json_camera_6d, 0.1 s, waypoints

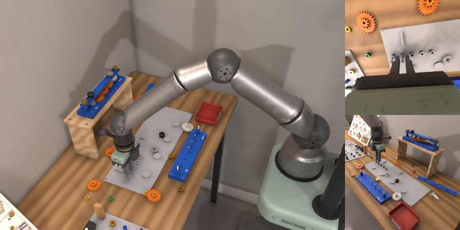R -157 192 1251, 1 74 68, 42 -62 66, 14. Camera 1025, -2 -74 -67
{"arm": {"position": [-0.157, 0.192, 1.251], "rotation": [-0.906, -0.278, 0.318, 0.423, -0.616, 0.664], "gripper": 0.014}}

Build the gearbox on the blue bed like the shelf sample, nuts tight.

{"arm": {"position": [-0.157, 0.192, 1.252], "rotation": [-0.906, -0.278, 0.318, 0.423, -0.616, 0.664], "gripper": 0.014}}
